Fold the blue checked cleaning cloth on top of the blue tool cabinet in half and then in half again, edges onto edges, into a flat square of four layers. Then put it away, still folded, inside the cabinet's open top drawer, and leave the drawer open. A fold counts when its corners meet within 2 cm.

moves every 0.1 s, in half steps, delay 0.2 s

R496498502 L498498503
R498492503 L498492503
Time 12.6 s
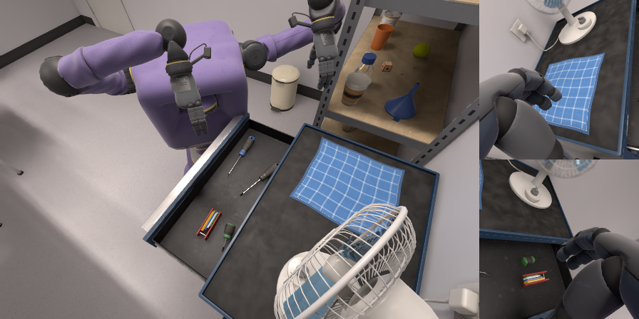C556 R466610361500600500523500403083t517489604i526592607m507592607e386580369 L555611403501600500476500597083t517511604i526408607m507408607e578610480

R496482505e503494500 L496482505e495476509
R496468505498500499500e503484500 L496468505e492458517
R496456505e502474504 L496456505498500499500e490442520
R496448505e504468508 L496448505e485430522
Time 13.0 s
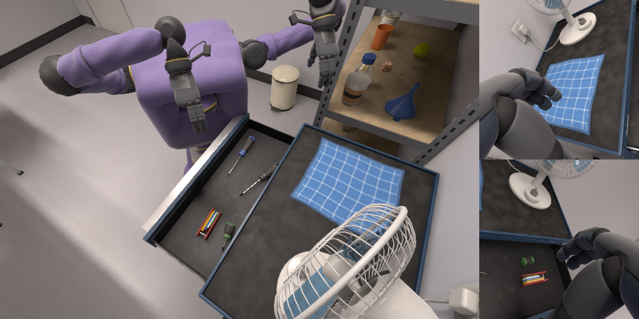C556 R466608361500600500523500403083t517489604i526592607m507592607e386579369 L555609404501600500476500597083t517511604i526408607m507408607e578608481

R498452503e502468507 L498452503e487434520
R497456500e502468507 L497454500e489438517
R497462500e501468506 L497460500e493446512
R497456500e501464508 L497456500e492442514
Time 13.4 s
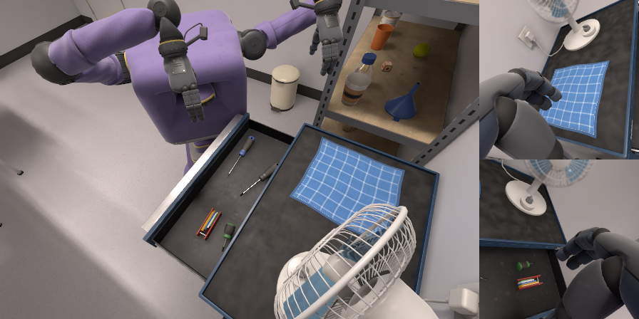C556 R465596361500600499523499403083t517489604i526592607m507592607e386570372 L555597404501600500476500597083t517511604i526408607m507408607e575591486

R496458502e499464507 L498458503e491444511
R496460502e501466506 L496458502e491446511
R497460500e501466506 L497460500e493448509
R499460502e502466507 L497460500e494448508
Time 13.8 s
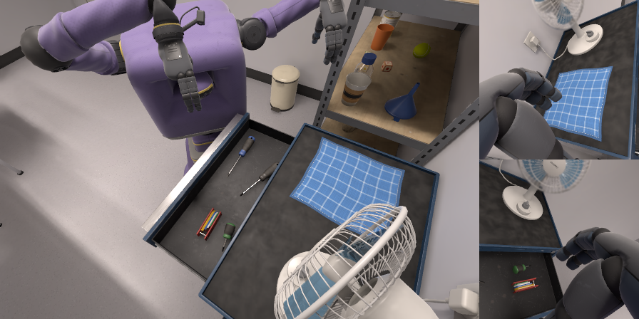C556 R465588361500600499523499403083t517489604i526592607m507592607e386562373 L555589404501600500476501597083t517511604i526408607m507408607e573579489

R499460502e501466506 L497458500e494448508
R497458500e501466506 L497458500e492446507
R497460500e502466504 L497460500e492448507
R497464500e500468503 L497464500e495450506
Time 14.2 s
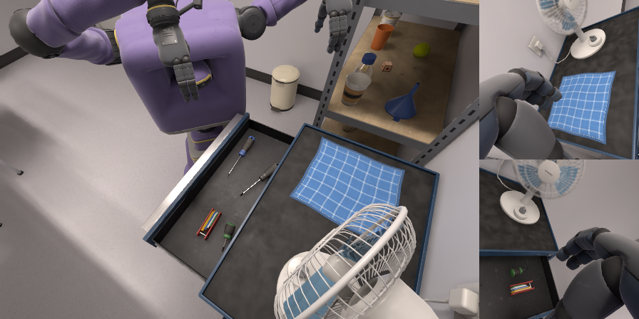C556 R466579361500600499523499403083t517489604i526592607m507592607e386554375 L555580404501600500477501597083t517511604i526408607m507408607e571568491

R497472500e500470500 L497470500e499456504
R497486500 L497484500e499474502
R497496500
hold
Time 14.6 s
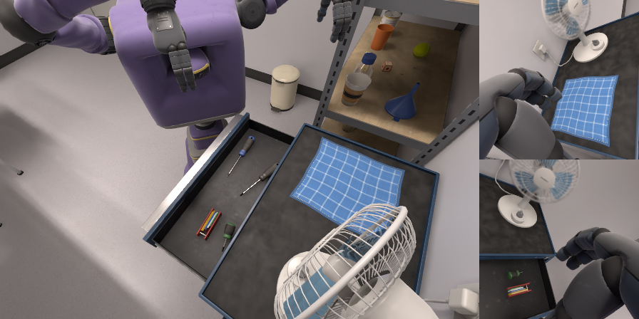C556 R466574361500600499523499403083t517489604i526592607m507592607e386549375 L555575403501600500477500597083t517511604i526408607m507408607e571560492

hold
R496494505500500500500
Lt500499500i500501500m500501500
R486496499 L497506498497498500500t500489501i500512500m500512500
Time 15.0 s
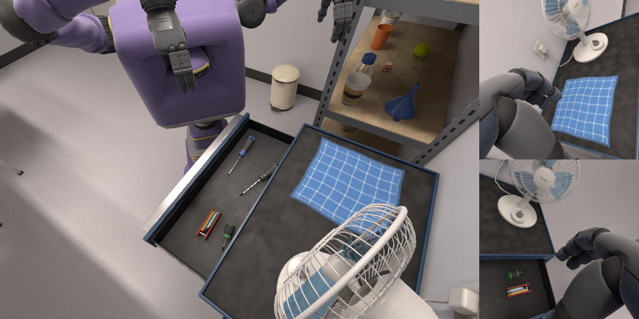C556 R466574361500600500523500403083t517489604i526592607m507592607e386549375 L555575403501600500477500597083t517511604i526408607m507408607e571559492

R468498495 L499522489492494501500
R446498488 L499542476484492500500t500490501i500511500m500511500
R426496485 L499560466479488501500t500494500i500504500m500504500
R424496483 L498562468478488503500t500495500i500505500m500505500
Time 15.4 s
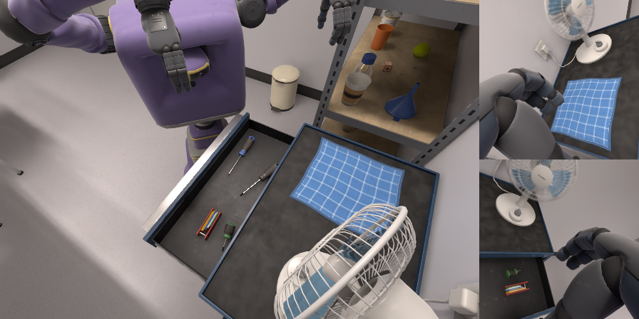C556 R462574360500600499523499403083t517489604i526592607m507592607e384549375 L555579401501600496474505596068t517501605i526418607m507418607e572561492

R434498486 L497552472480490502500t500491501i500505500m500503500
R443498488 L499546476482492501500t500498500i500501500m500500499e515560484
R445498489 L499544476483492499500i500501500m500501500e506526499
R429496487 L499558469479488501500e498500506
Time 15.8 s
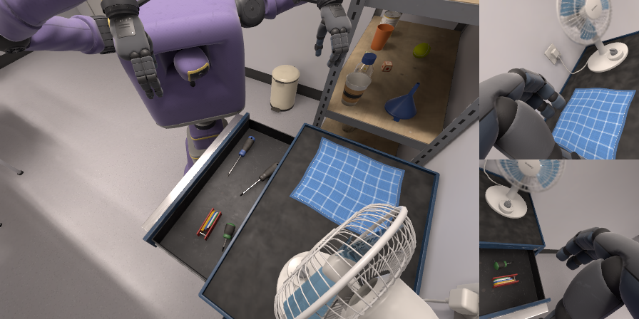C556 R447574356500600499523499403083t517489604i526592607m507592607e370552374 L555591393500598480466519592055t517494606i526424607m507424607e577576489

R408496481 L501576460474486500500
R399498476 L497586455470486502500
R399498476 L497586452470484502500
R399498476 L498588450469484501500
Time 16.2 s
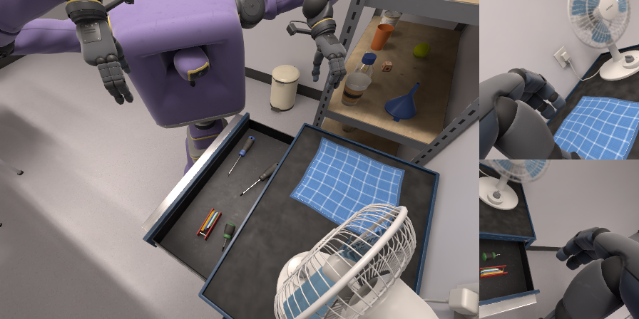C556 R428574351500600499523499403083t517489604i526592607m507592607e351557376 L555608383502592461457536583056t517495606i526424607m507424607e578581488

R401498478 L498584450467484500500
R406498480 L500578454469486501500
R412496482 L501572457472486501500
R430496486 L499558466477488500500
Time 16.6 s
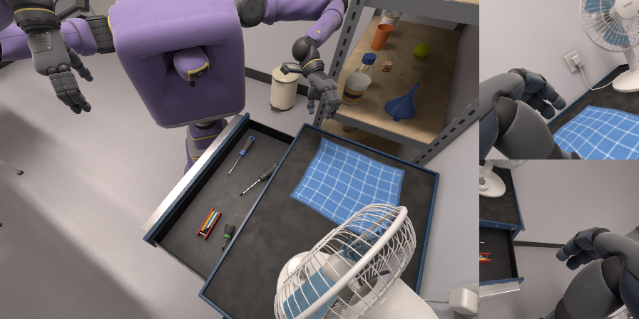C556 R409574347500600500523500403083t517489604i526592607m507592607e338562380 L554625372506582444449551569056t517495606i526424607m507424607e580596481

R449498490 L499542476484492500500
R472498496 L500522487491496498500
hold
L500498503
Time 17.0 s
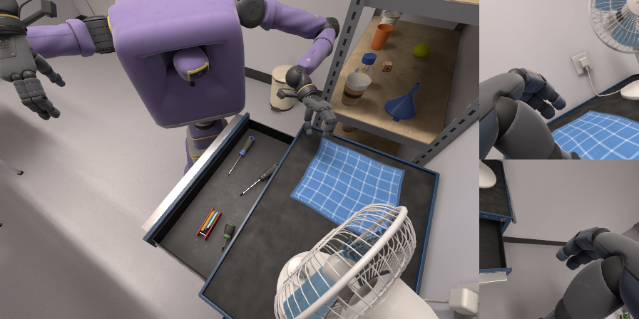C556 R396574343500600500523500403083t517489604i526592607m507592607e328567386 L554636365509574433444559557056t517495606i526424607m507424607e577614475

L500496503500500500500
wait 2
R498496503 L500496503
L499494504
R499496504 L499494504
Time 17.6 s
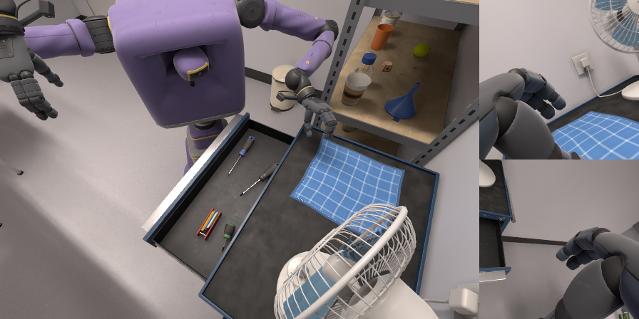C556 R396574343500600500523500403083t517489604i526592607m507592607e327568386 L554637365510573432444560557056t517495606i526424607m507424607e576616474

R499496504
hold
hold
hold
L501496498500498500500
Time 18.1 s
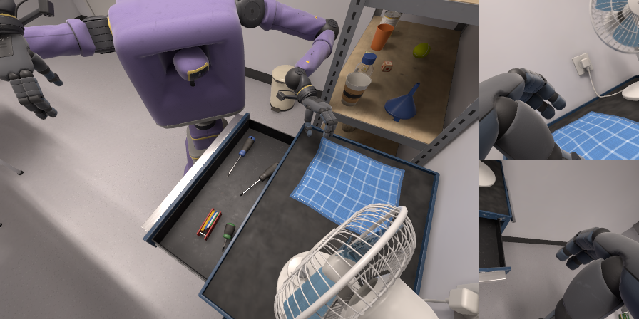C556 R395574344500600500523500403083t517489604i526592607m507592607e327568386 L555636365510573432444560557056t517495606i526424607m507424607e576616474

L507492495498496499500
L511488489498494496500
L518484484498490493500e488530480
L523484477499486494500e483542474
L527482475499482494500e480546467
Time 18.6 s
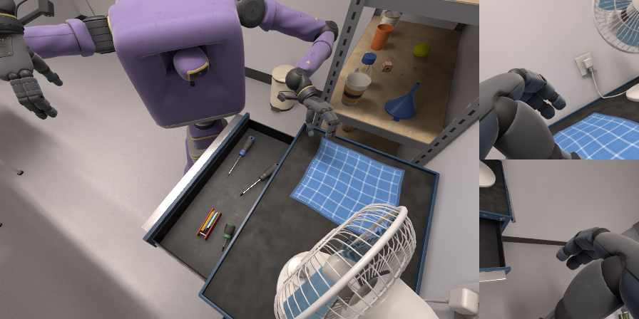C556 R395574344500600500523500403083t517489604i526592607m507592607e327568386 L556635364513572432443561555056t517495606i526424607m507424607e576617473

Re499496504 L531480474499480494500e475546460
L532484472504478495500e470550454
L531488474508476499500e464550446
L528492474512476501500e459548442
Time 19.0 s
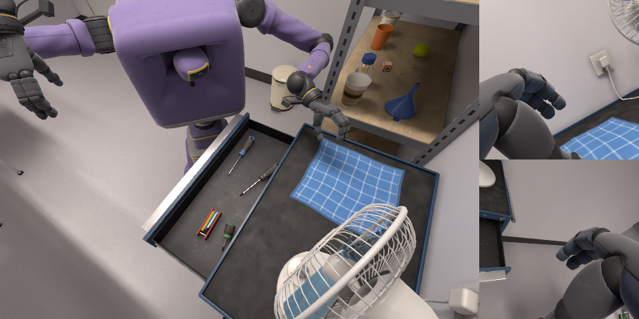C556 R395574344500600500523500403083t517489604i526592607m507592607e327567387 L562632358524572435439564547056t517495606i526424607m507424607e572626466

L524498476515478504500e454546438
L516506480519480508500e448544436
L508514481523484513500e444538433
L496520482526488515500e439532432
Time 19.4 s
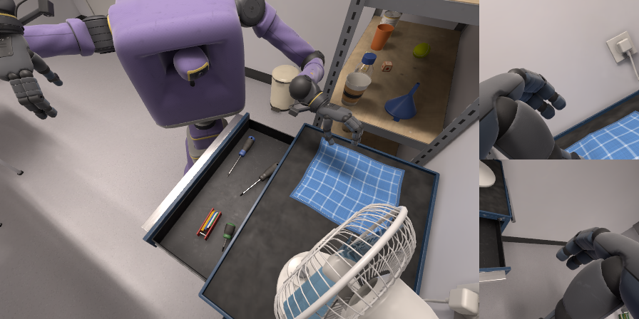C556 R395574344500600500523500403083t517489604i526592607m507592607e327567387 L569631352534578447430559542056t517495606i526424607m507424607e563636454

L485524483528492517500e438526433
L476526486529496518500e438518436
L466528486530500521500e437512440
L459528488528504519500e439508445
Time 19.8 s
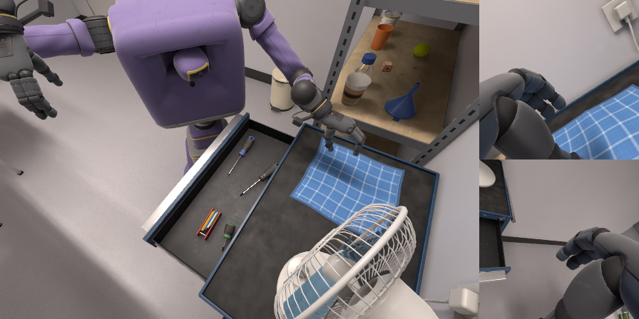C556 R395574344500600500523500403083t517489604i526592607m507592607e327567387 L568636348528590466421541545056t517495606i526424607m507424607e551644440

L455524490525508520500e444504451
L455522493524510519500e449500458
L458516492520510516500e457496464
L462512496517508514500e464494472
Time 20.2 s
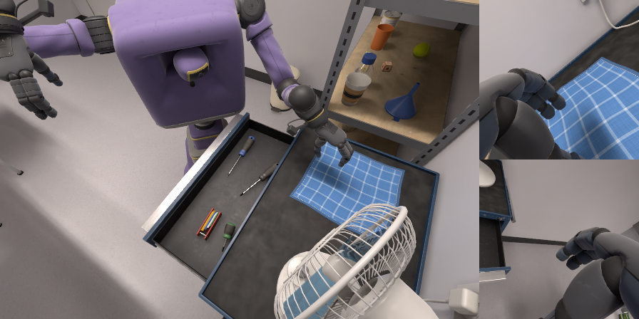C556 R395574344500600500523500403083t517489604i526592607m507592607e327567387 L558644346510599488418515555056t517495606i526424607m507424607e535646427

L471508498513508510500e473496479
L480504500508506506500e483498486
hold
L499498502
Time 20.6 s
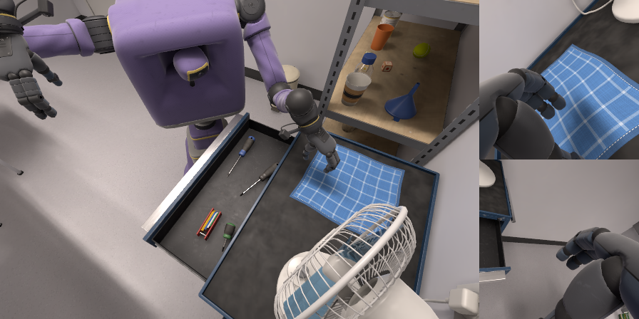C556 R395574344500600500523500403083t517489604i526592607m507592607e327567387 L551646345502600499421502561056t517495606i526424607m507424607e530645423

hold
L500498503
hold
L507502498499498502500
L519510492499494502500
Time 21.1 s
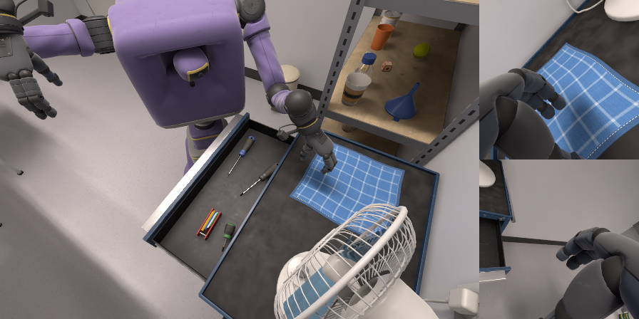C556 R395574344500600500523500403083t517489604i526592607m507592607e327567387 L549647344500600500421500562056t517495606i526424607m507424607e529645422

L532518485500492500500
L543528478500488500500
L540534478497488500500
L530534485497492500500
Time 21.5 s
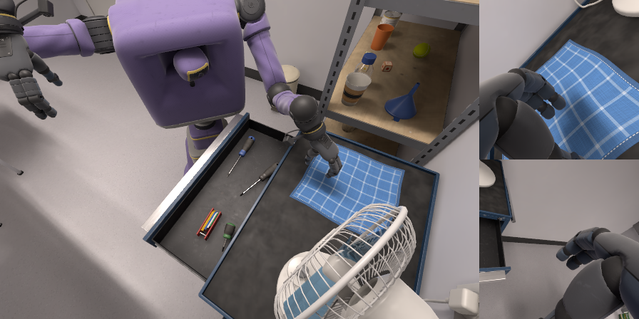C556 R395574344500600500523500403083t517489604i526592607m507592607e327567387 L555651341500600500418499557056t517495606i526424607m507424607e530644421

L518532494500496500500
L510532497
L503534500
L500532503
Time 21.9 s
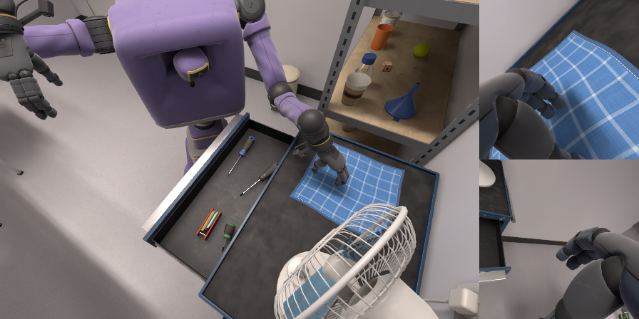C556 R395574344500600500523500403083t517489604i526592607m507592607e327567387 L560658338499600500415499553056t517495606i526424607m507424607e530643421

L500522503
L499514504
hold
hold
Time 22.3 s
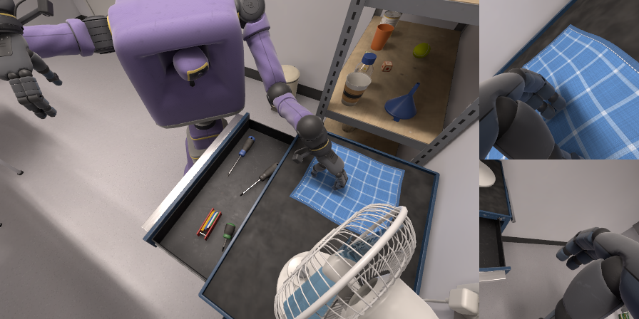C556 R395573344500600500523500403083t517489604i526592607m507592607e327567387 L560662338500600499415500553056t517496605i526424607m507424607e530645422

Lm500499500
L493510505
L483504505e502502504
L469502506e505504507
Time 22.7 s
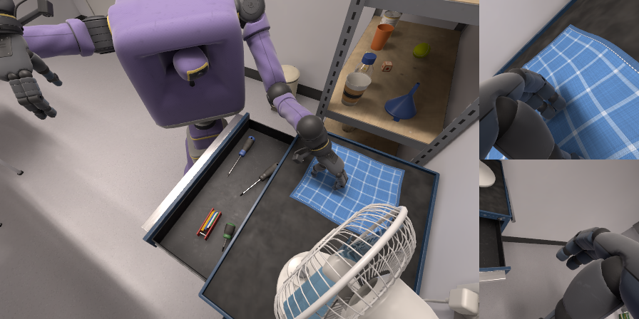C556 R395574344500600500523500403083t517489604i526592607m507592607e327567387 L560662338500600499415500553056t517496605i526424606m507424606e529645422

L457502509e498508509
L451502510e493508505
L454502507e499504504
L469502506e503500502
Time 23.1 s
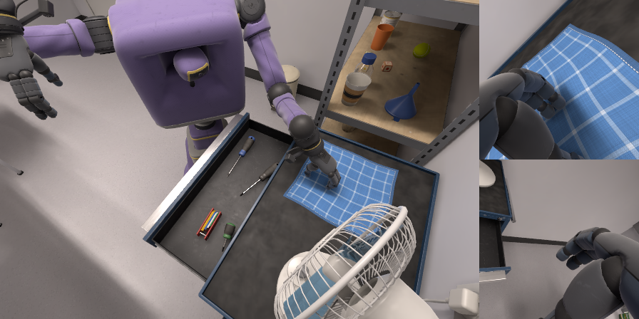C556 R395574344500600500523500403083t517489604i526592607m507592607e327567387 L552662339500600500415500553056t516495605i526424607m507424607e529646423

L485502506e502498501
Lt501501501
hold
hold
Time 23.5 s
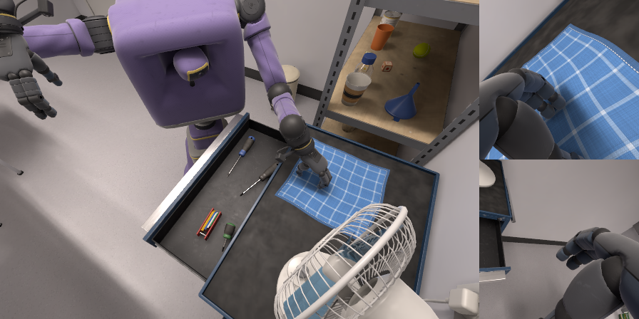C556 R395574344500600500523500403083t517489604i526592607m507592607e327567387 L548662339500600499415500553056t517495606i526424607m507424607e530646424

L499486502
L500466503t500498500i500504500m500502500
L505444507t500486499i500511499m500506500
L512436514t501474497i500518497m500510499
L532442530t500496499i500505500m500505500
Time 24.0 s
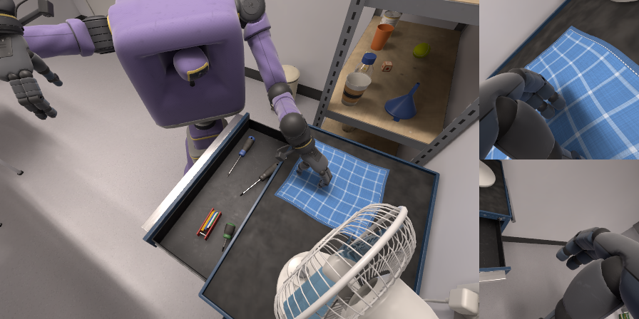C556 R395574343500600500523500403083t517489604i526592607m507592607e327567387 L548659339500600500415500553056t517496606i526424607m507424607e530645423

L554452545t500501499i500502500m500501500
L567460558t499507501i500499501m500499501
L575460564
L576462565
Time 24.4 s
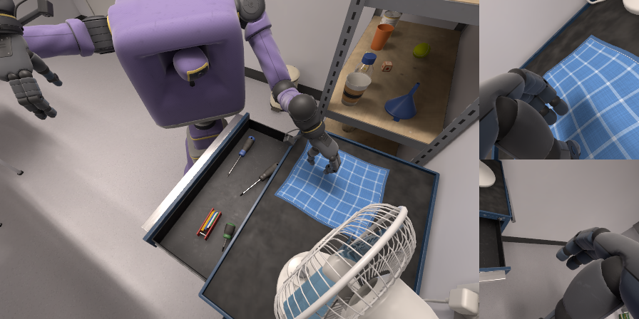C556 R395574344500600500523500403083t517489604i526592607m507592607e327567387 L555647345500600500415500553034t517483605i526433606m507433606e536642423

L576462565
L573464563
L565468556
L551474545
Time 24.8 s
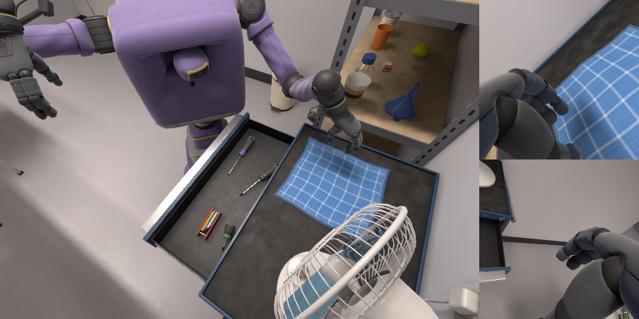C556 R395574344500600500523500403083t517489604i526592607m507592607e327567387 L571640358499600500415500553037t517485606i526434607m507434607e546642431

L537480534e527490521
L519488518500500497500
hold
L499498502500500500500
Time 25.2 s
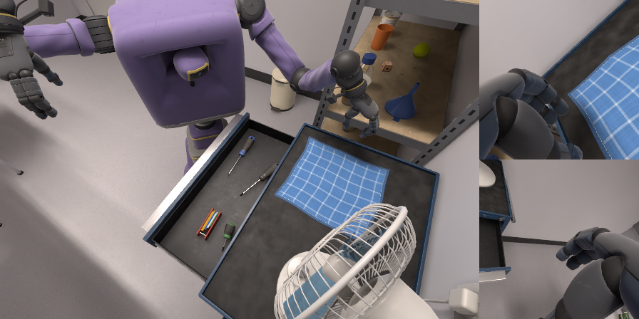C556 R395574344500600500523500403083t517489604i526592607m507592607e327567387 L584634368499600500415500553036t517485606i526434607m507434607e553639438

hold
hold
L503498500
L511498496
L521496489497498500500e496494486
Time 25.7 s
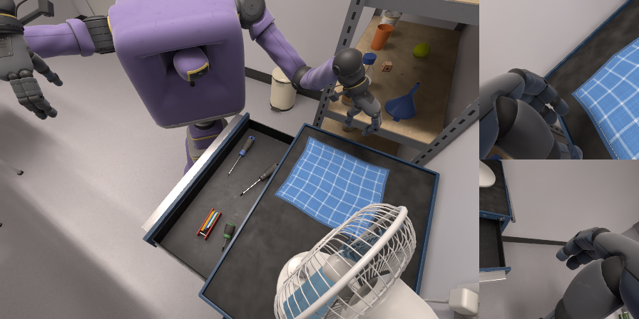C556 R395574344500600500523500403083t517489604i526592607m507592607e327567387 L584634368500600500415500553036t517485606i526434607m507434607e553639438

L532498485496496499500e493492479
L542500479496494499500e494488475
L548502474497494500500e494484472
L552504472497496500500e492480468
